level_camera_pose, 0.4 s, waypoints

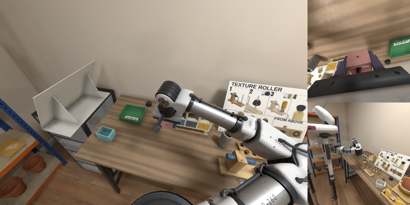R 63 442 362, 8 96 25, -95 0 30, 56. Base. Camera 611, 0 65 76, 100 0 0
R516610341508596525405500530056 B500500500

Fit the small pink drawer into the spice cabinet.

R541616333507597525403500526046
